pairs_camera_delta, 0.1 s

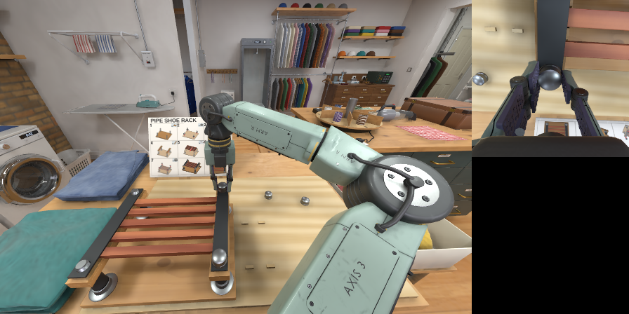R -45 89 519, 0 85 52, -100 5 -8, 29. Base. Camera 510, 0 -85 -52

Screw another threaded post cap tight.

rotation rx=+0.0 ry=+24.7 rz=+15.2 grip=-29 | base forward=+0 left=+0 turn_left=+0.0
